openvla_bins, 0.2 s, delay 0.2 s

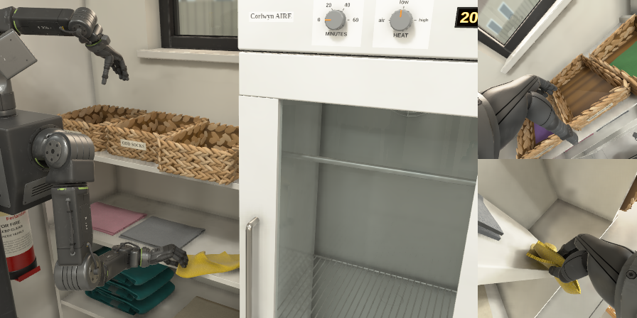R -189 350 1509, 69 62 36, 69 -72 -8, 4, tips 13 33 103, 17 49 105, 4 49 105, -11 44 102, -23 45 92. L -396 -255 1441, 0 95 32, -48 28 -83, 81, tips 13 10 103, 18 -89 104, 3 -90 105, -11 -90 102, -24 -88 86. Camera 1685, -1 -95 -32

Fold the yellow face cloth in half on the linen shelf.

128 124 127 128 127 127 0 128 128 128 128 128 128 128 128 128 128 128 128 128 128 128 128 128 128 128 128 128 255 128 128 128 128 128 128 128 128 128 128 128 128 128 128 128
